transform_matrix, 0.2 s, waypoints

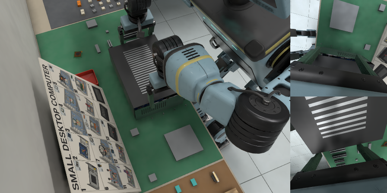R 354 -248 901, 0 -17 -99, 99 -14 2, 110. L 397 55 901, 4 17 -98, 99 -15 2, 110. Base. Camera 668 400 1641, -24 -45 -86, -87 50 -2
right matrix: 0.141 0.990 -0.004 0.354 0.976 -0.140 -0.167 -0.248 -0.166 0.020 -0.986 0.901; gripper: 0.110
left matrix: 0.144 0.989 0.041 0.397 0.974 -0.149 0.168 0.055 0.173 0.016 -0.985 0.901; gripper: 0.110
base: 0.000 0.000 0.000

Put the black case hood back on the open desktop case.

right matrix: 0.148 0.989 -0.016 0.353 0.980 -0.149 -0.134 -0.240 -0.135 0.004 -0.991 0.885
left matrix: 0.145 0.989 0.028 0.395 0.979 -0.148 0.140 0.046 0.143 0.007 -0.990 0.887
